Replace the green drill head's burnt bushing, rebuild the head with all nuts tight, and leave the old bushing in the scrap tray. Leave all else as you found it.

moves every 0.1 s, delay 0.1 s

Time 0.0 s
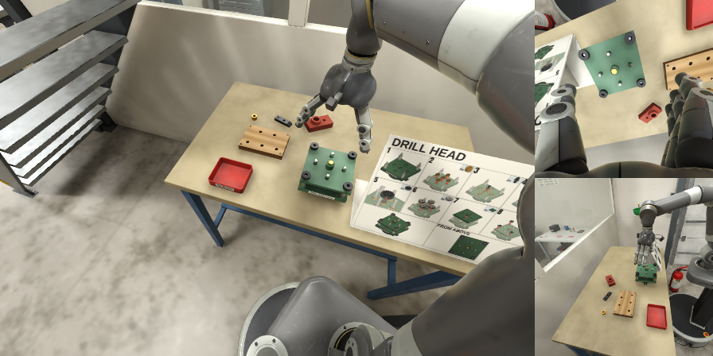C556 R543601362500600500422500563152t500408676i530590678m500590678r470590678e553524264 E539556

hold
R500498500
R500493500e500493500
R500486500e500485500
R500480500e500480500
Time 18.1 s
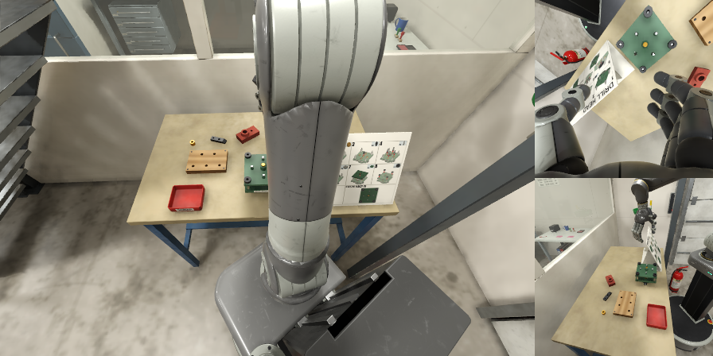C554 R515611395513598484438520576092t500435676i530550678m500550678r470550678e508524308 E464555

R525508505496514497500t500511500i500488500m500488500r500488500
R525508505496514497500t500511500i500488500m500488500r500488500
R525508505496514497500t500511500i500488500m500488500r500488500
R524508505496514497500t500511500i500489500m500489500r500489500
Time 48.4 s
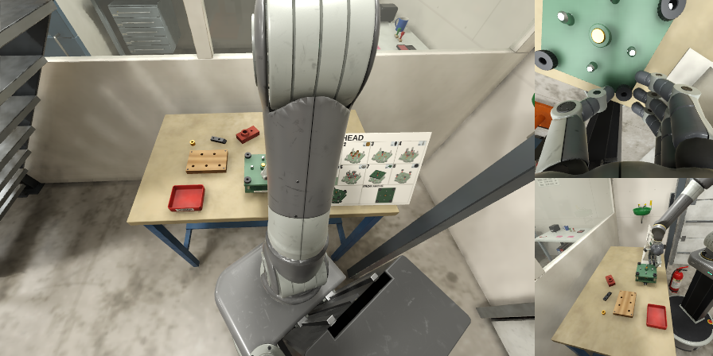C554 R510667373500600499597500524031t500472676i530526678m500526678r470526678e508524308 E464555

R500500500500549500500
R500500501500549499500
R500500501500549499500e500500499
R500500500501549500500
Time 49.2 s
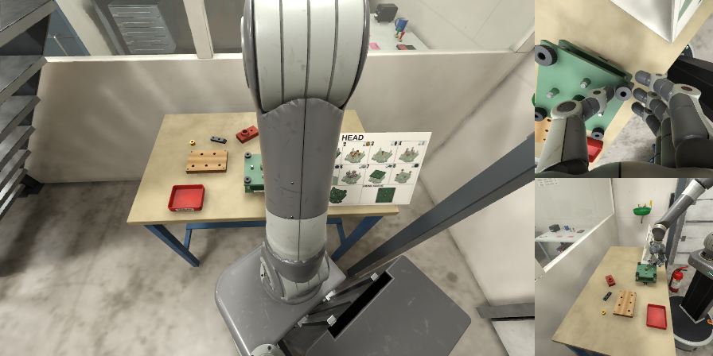C554 R510667373500600500519500402028t500473676i530524678m500524678r470524678e506523307 E464555

R500500500500546500500t500505500i500495500m500496500
R499500500500528500500t500501500i500499500m500501500r500501500
R500500499500506500500t500504498i500499499m500498499r500499499
R501500499500480500500t500509497i500497499m500496499r500497499
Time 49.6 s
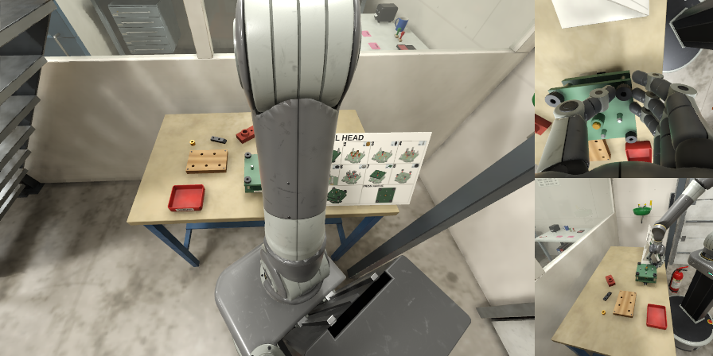C554 R510667373500600500491500400025t500475676i530521678m500523678r470522678e505524307 E464555

R501500500500459500500t500512495i500495498m500494498r500495498
R500499500499451500500t500511496r500496499
R499499499500450500500t500511496m500493498r500496499
R500500498500450500500t500510497r500498500
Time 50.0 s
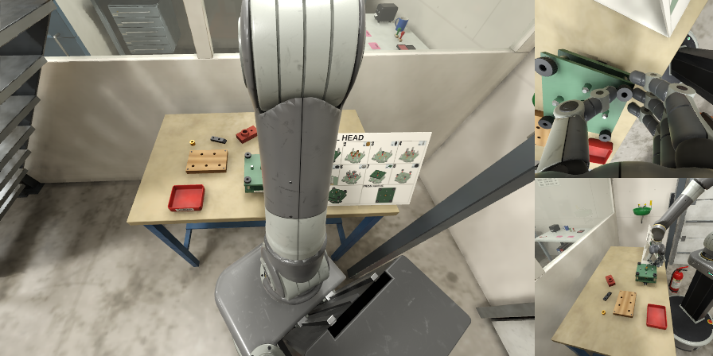C554 R510667373500600500551500414023t500477675i530517676m500524678r470517676e506524307 E464555

R500499498500450500500i500499500
R500499499500450500500
R501499499500450500500t500510497i500499500r500499500
R501499499500449500500m500492498
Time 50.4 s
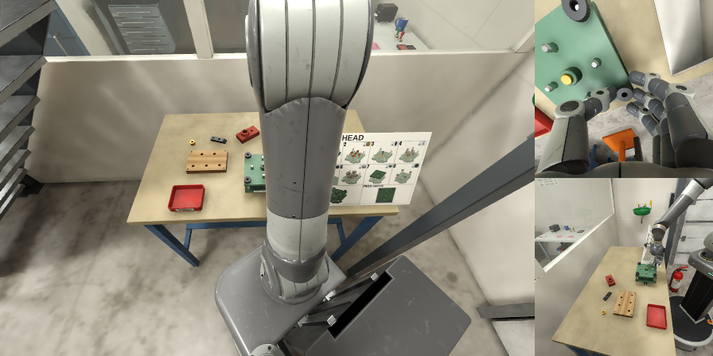C554 R510667373500600500596500473023t500477675i530516676m500523678r470516676e507523308 E464555

R501499499500449500500
R501499499500450500500i500499500
R501500500500450500500m500491498
R501500500500450500500t500510497
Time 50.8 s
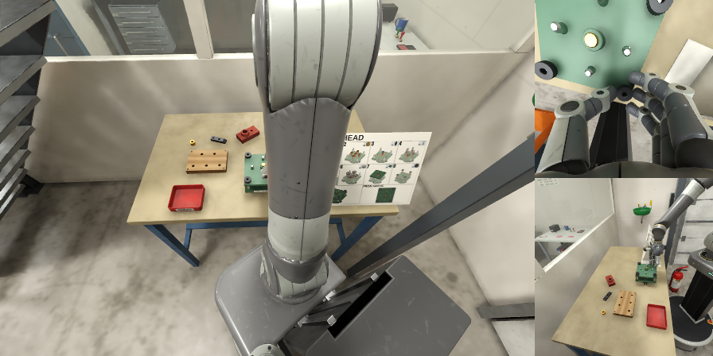C554 R510667373501600500583500556023t500478675i530515676m500524678r470515676e508523308 E464555

R501499500500450500500r500499500
R501499500500450500500
R501500501499450500500t500510496i500499500m500490497
R501500501499450500500t500510497
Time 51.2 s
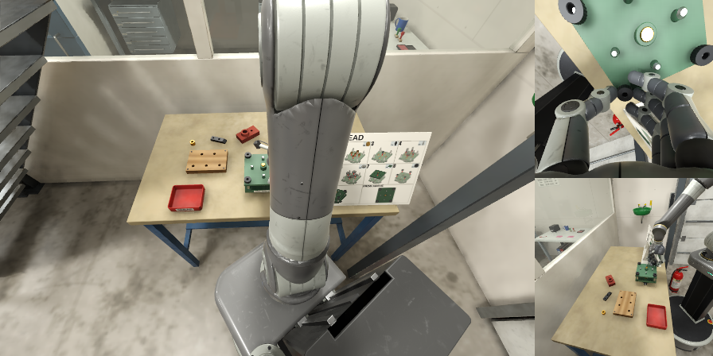C554 R510667373501600500531500595023t500478676i530515676m500524678r470515676e510523307 E464555

R501499501500450501500t500509497
R500499501500450501500t500508497i500501500r500501500
R500500501500450500500m500491498
R500500501500450500500t500507498
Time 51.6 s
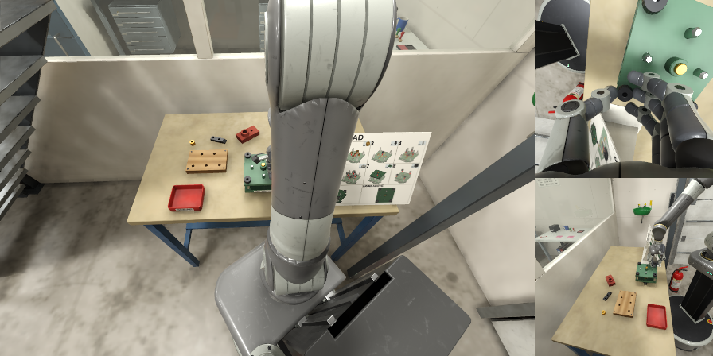C554 R510667373500600500448500585023t500477676i530515676m500524678r470515676e511523307 E464555

R499499501500450500500i500501501
R499500501500451500500t500509497
R499500501500451500500
R499500500500450500500
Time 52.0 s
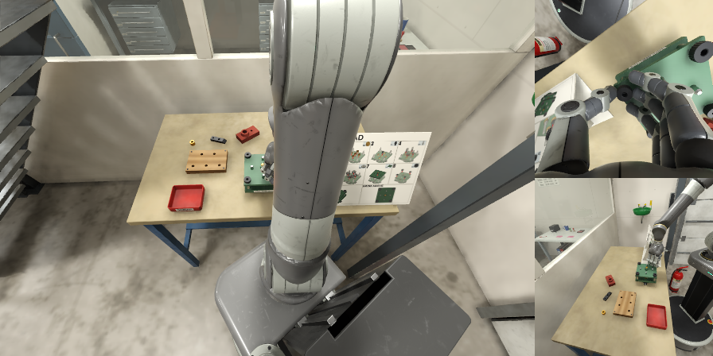C554 R510666373500600500406500535023t500477676i530516677m500523678r470515676e512523307 E464555

R499500500500450500500t500508498m500493498
R499500500500451500500t500507498r500501501
R499500500500451499500
R499500500500450499500t500506498i500501500
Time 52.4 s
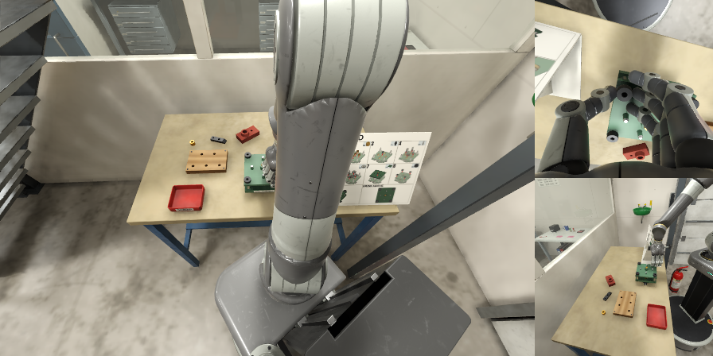C554 R510666373500600500412500452023t500477676i530516677m500523678r470516677e513523307 E464555

R499500499500450500500m500494498r500501500
R499500499500457500500t500504499m500496499
R499500499500476500500t500501500i500499500m500499500
Rt500499500i500501500m500501500
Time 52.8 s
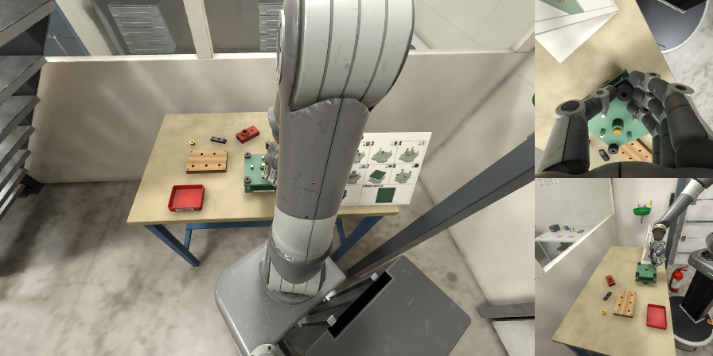C554 R510666373500600500446500416024t500476677i530516677m500523678r470517677e514523307 E464555

Rt500498500i500502500m500503500r500502500
Rt500497500i500504500m500504500r500504500
Rt500496499i500507500m500505500r500507500
Ri500507501m500501500r500506501
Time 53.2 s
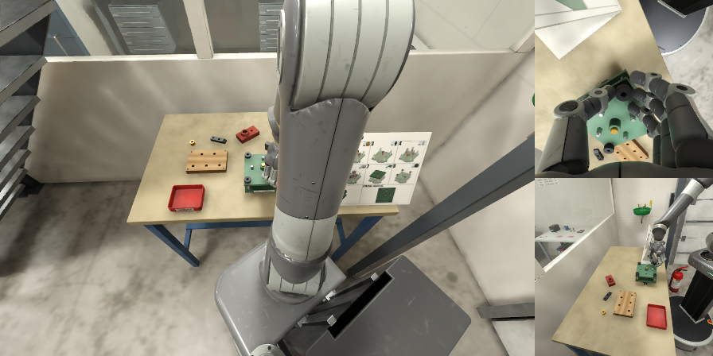C554 R510666373500600500446500416032t500472676i530521677m500528679r470522677e514523307 E464555

Ri500506501r500505501
R500500500500506500500t500500499
R500500500500525500500t500501500m500499500
R500500500500542500500r500501500
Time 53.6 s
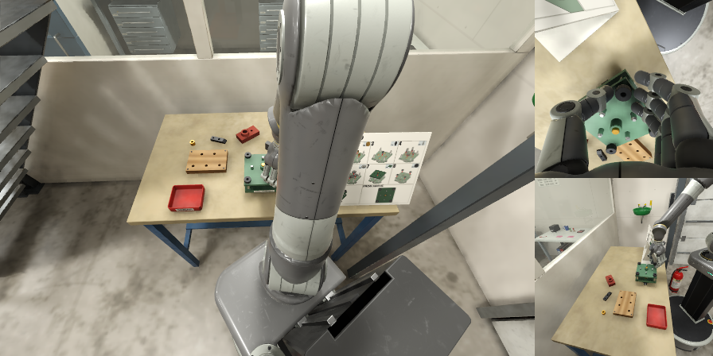C554 R510666373500600500432500426032t500471676i530525678m500527678r470525678e513523307 E464555

R500500500500548500500i500501500
R500500500500549500500
R500500500500550500500
R500500500500550500500
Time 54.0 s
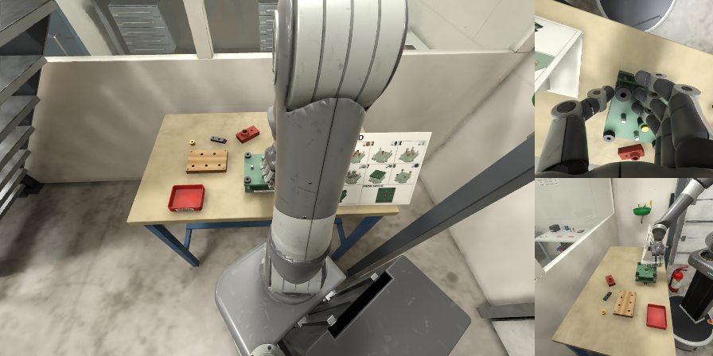C554 R510667373500600500400500493032t500472676i530526678m500527678r470526678e512523307 E464555

R500500500500549500500
R500500500500549500500
R500499500500549500500
R500499500500549500500
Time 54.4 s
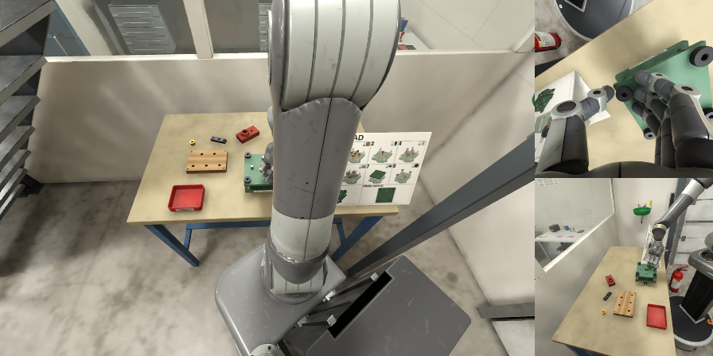C554 R510666373500600500429500571031t500472676i530526678m500527678r470526678e511523307 E464555

R500500500500549500500
R500500500500549500500
R500500500500549500500
R500500500501550500500
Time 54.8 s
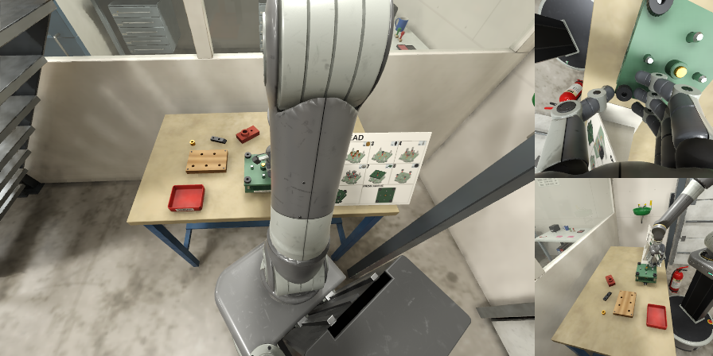C554 R510666373500600500497500600031t500472676i530526678m500527678r470526678e510523307 E464555

R500500500501550500500
R500500500500549500500e501500500
R500500500500549500500
R500500500500549500500
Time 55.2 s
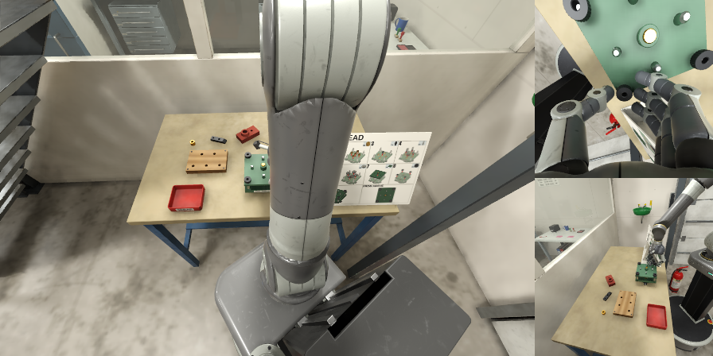C554 R510666373500600500560500580031t500472676i530526678m500527678r470526678e510523307 E464555

R500500500500549500500
R500500500500549500500
R500500500501549500500
R500500500501550500500
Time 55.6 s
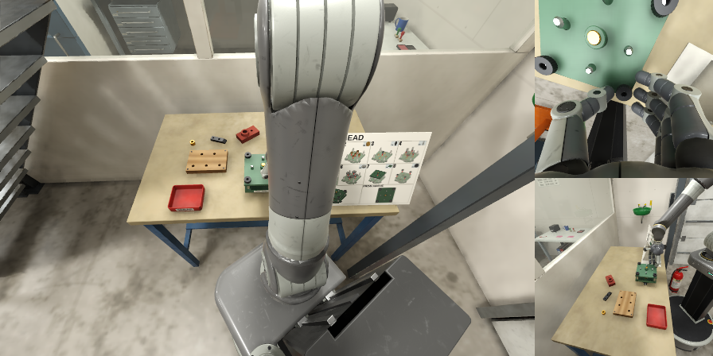C554 R510666373500600500600500507031t500472676i530526678m500527678r470526678e508523307 E464555

R500500500500550500500
R500500500500549500500
R500500500500549500500
R500500500500549500500
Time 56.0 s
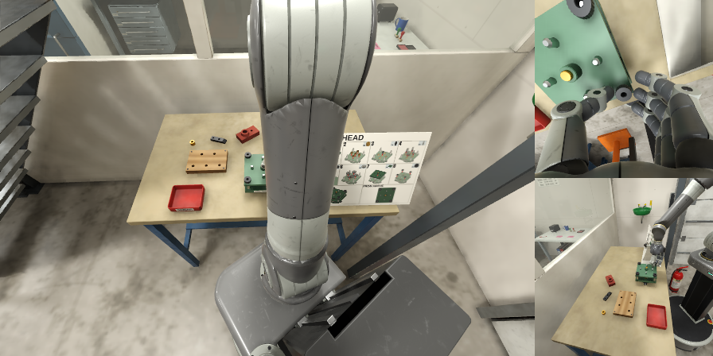C554 R510666373500600500577500436031t500472676i530526678m500527678r470526678e507523307 E464555

R500500500500549500500
R500500500500549500500t500501500i500499500m500498500
R500500500500549500500t500505500i500495500m500494500r500496500
R500500500500550500500
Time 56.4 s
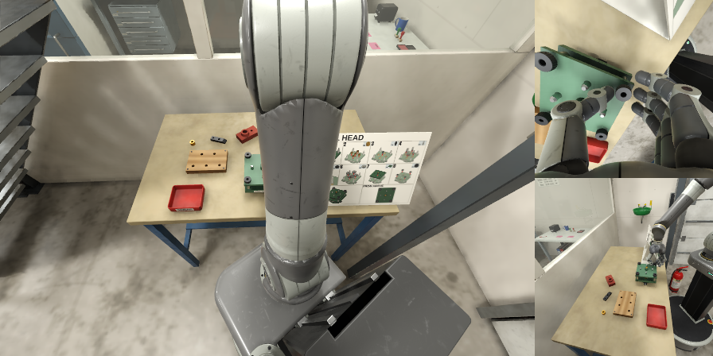C554 R510666373500600500512500401027t500474676i530524678m500524679r470524678e505524307 E464555

R500500500500540500500t500505500i500495500m500495500r500496500
R500500500500520500500t500501499i500501500m500498499r500501500
R500500500500495500500t500504499i500500499m500497499r500500499
R500500500500470499500t500506497i500499499m500495498r500499499
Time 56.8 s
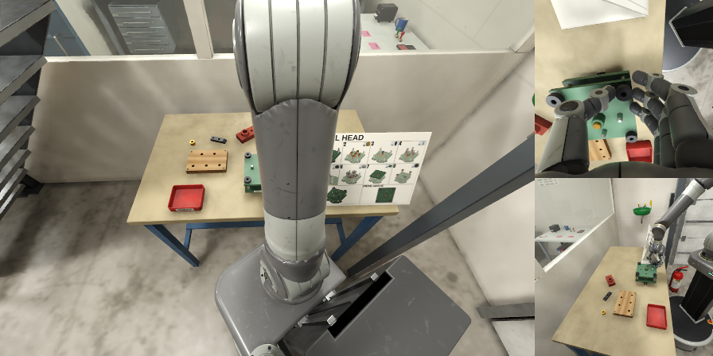C554 R510667373500600500497500400025t500475676i530522678m500523679r470523677e504524307 E464555

R500499500500455499500t500508497i500497499r500497499
R500499499500451500500m500494498
R500499499500451501500t500507498
R500499499500450500500
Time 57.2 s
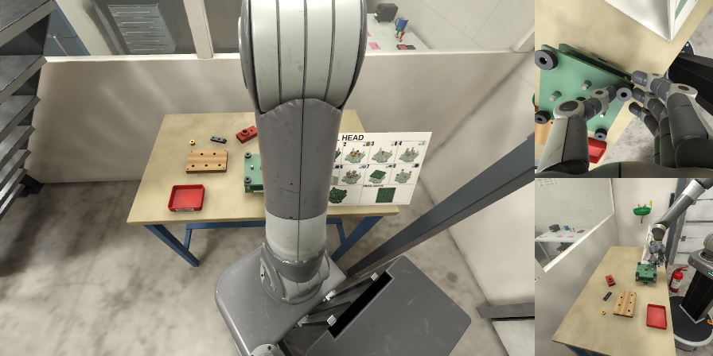C554 R510666373500600500558500419023t500476675i530520677m500523678r470520677e506523307 E464555

R500499499500450500500
R500499499500451500500i500499500r500499500
R500499500500451500500
R500499499500451500500
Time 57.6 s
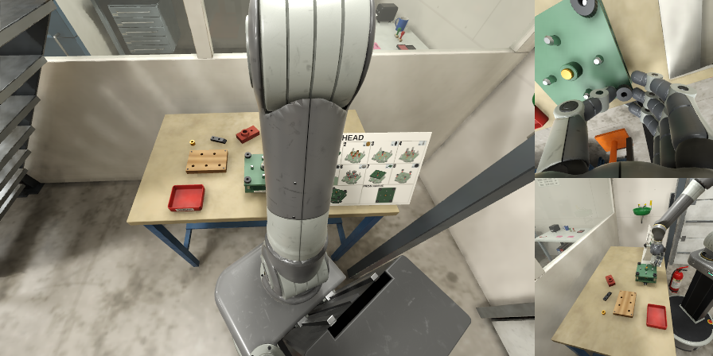C554 R510666373500600500600500491023t500476675i530519677m500523678r470519677e507523307 E464555

R500499499500450500500m500493498
R501499500500450500500
R501499500500451500500
R500499500500451500500
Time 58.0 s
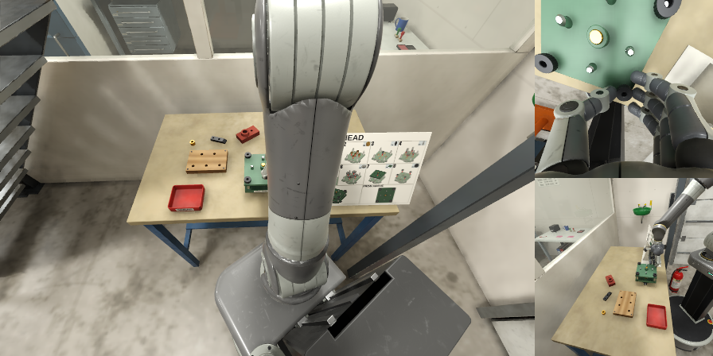C554 R510666373500600500578499562023t500477675i530519677m500523679r470519677e509523307 E464555

R500500500500451500500
R500500500499451500500
R500499500499451500500
R500499500500451500500
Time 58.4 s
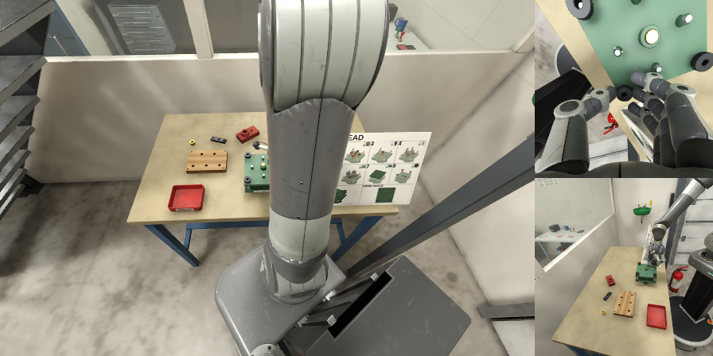C554 R510666373500600500523500597023t500477675i530519677m500523679r470519677e510523307 E464555

R500499500500450500500
R500499500500450500500
R500500500499451500500
R500500500499451500500
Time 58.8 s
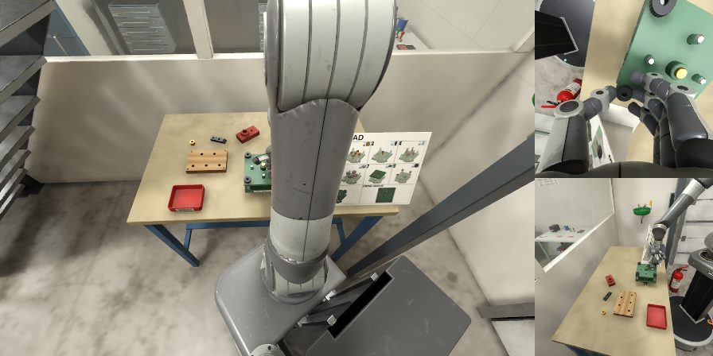C554 R510666373500600500442500581023t500477675i530519677m500523679r470519677e511523307 E464555

R500499500500450500500
R499499500500450500500
R499500500500451500500
R499500500500451500500
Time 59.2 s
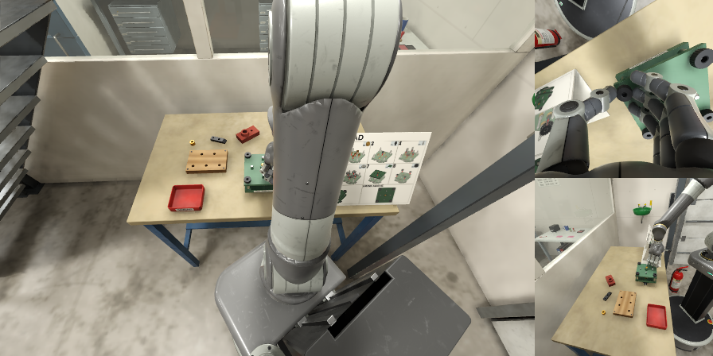C554 R510666373500600500404500527023t500477676i530519677m500523679r470519677e512523307 E464555

R499499500500451500500
R499499500499451500500e506500501
R500500500499451500500
R500500499500450500500i500499500
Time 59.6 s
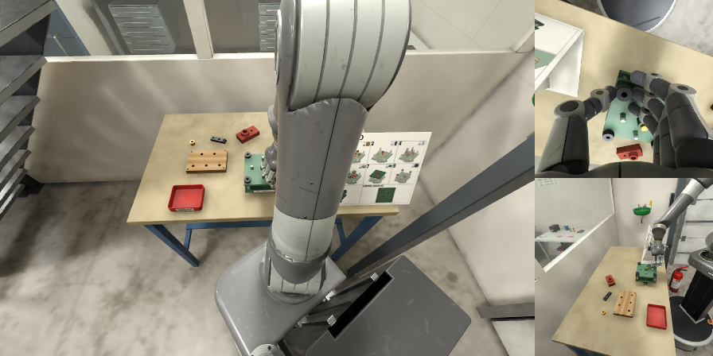C554 R510666373500600500411500454023t500477675i530519677m500523679r470519677e514523307 E464555

R499500499500451500500m500492498
R499499499500464500500
R500497499500484500500
R500494499
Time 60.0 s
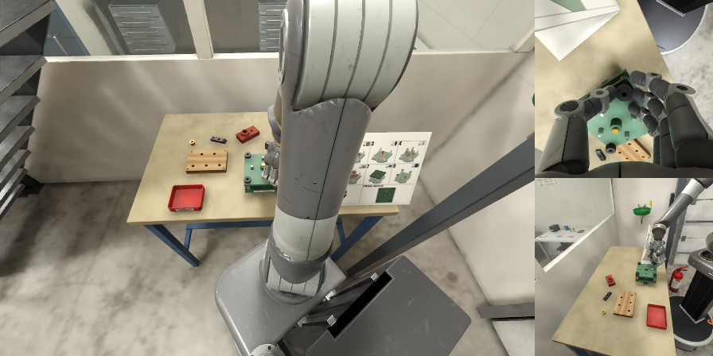C554 R510666373500600500446500416023t500477675i530518677m500523679r470519677e514523306 E464555

R500492499r500499500
R500493500
hold
hold
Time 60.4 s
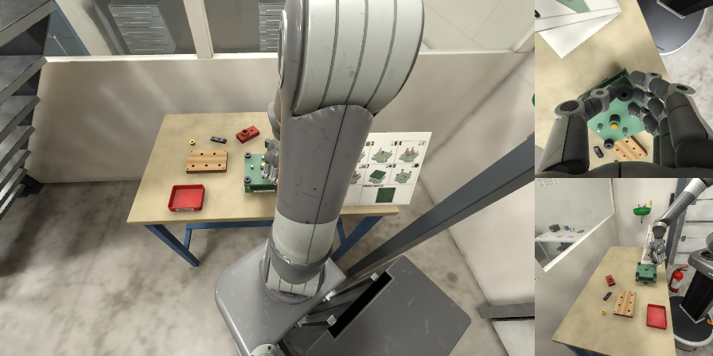C554 R510663373500600500446500416023t500477675i530518677m500523679r470518677e514523304 E464555

R500499500
R497493501500504500500
R492487502500509500500
R480486504500519500500
R470488506500530500500
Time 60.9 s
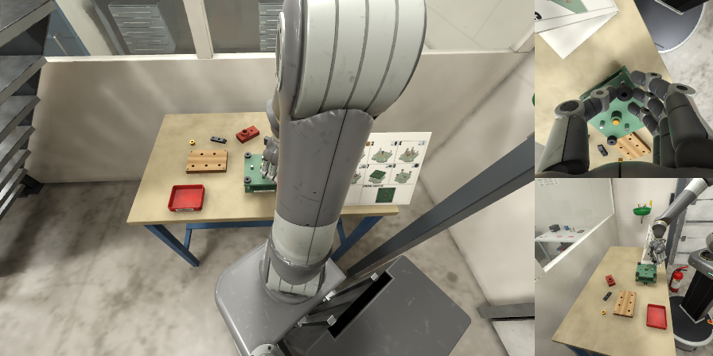C554 R506659374500600500433500425023t500477675i530518677m500523679r470518677e512522302 E464555

R466493508500535500500
R465498507499536501500
R465500507500536501500
R465501507500536501500
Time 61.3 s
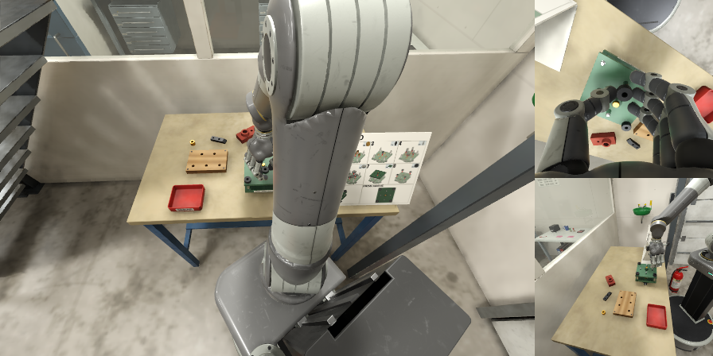C554 R490657377500600500404500471023t500477675i530518677m500523679r470518677e510523305 E464555

R464500507500537501500
R465503507500538501500
R467508507500538501500
R469512507500537501500
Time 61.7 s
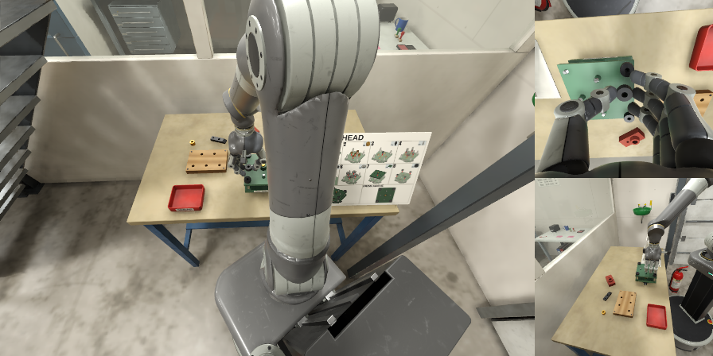C554 R475659380500600500404500528023t500477675i530518677m500523679r470518677e505525312 E464555

R472518506501537501500
R474523505501538501500
R475528505501538501500
R476534505501538501500
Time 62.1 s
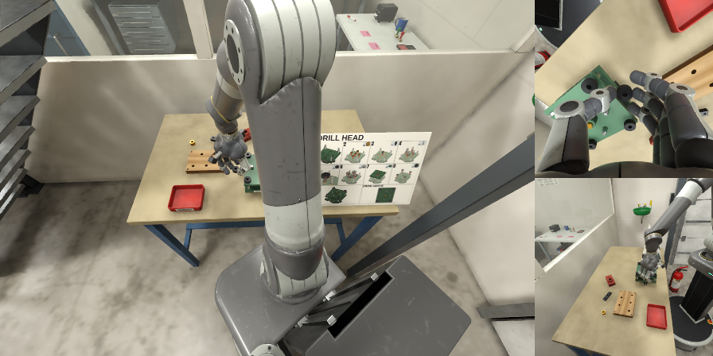C554 R464667382499600500430499571023t500477675i530518677m500523679r470518677e497529322 E464555

R480538504501532500500m500491497
R487540502501521500500
R494536501501511501500
R499529500
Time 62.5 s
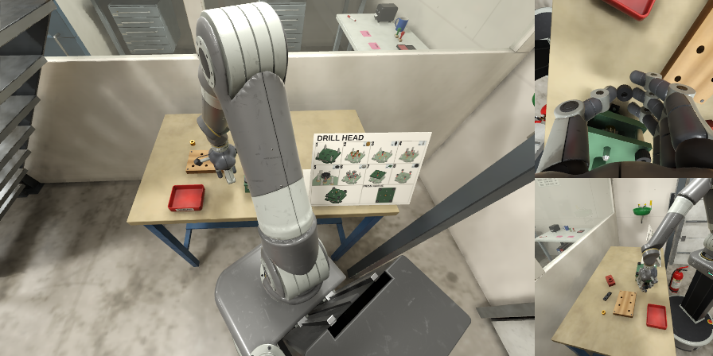C554 R457684383500600501464499593023t500477675i530518677m500523679r470518677e487537332 E464555

R501520499
R501512499
R500505500t500503499m500495498
R500502500500500500500t500501500m500499500
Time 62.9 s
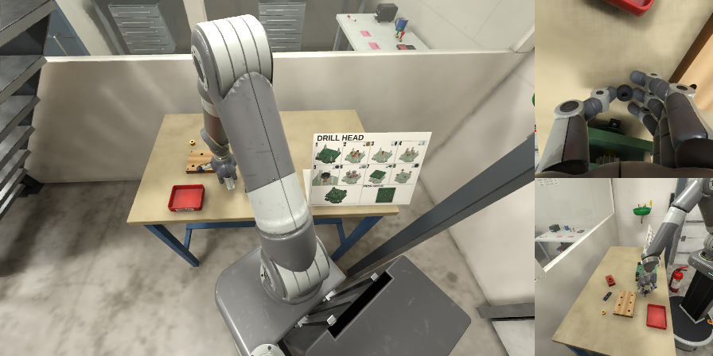C554 R456692383499600502466498594023t500477675i530518677m500523679r470518677e485540336 E464555

Rt500498500i500502500m500502500r500502500
Rt500497500i500503500m500503500r500503500
Rt500496500i500505500m500504500r500505500
hold
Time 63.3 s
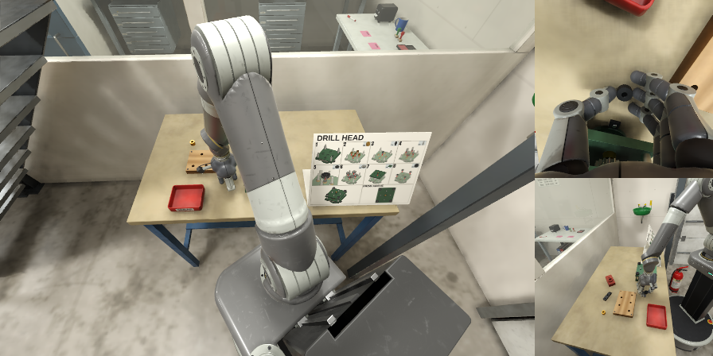C554 R456692384499600502466498594028t500475675i530520677m500526679r470521677e485540336 E464555

Rt500497500m500503500
Rt500497500
R500496500m500502500
R500490500t500498500
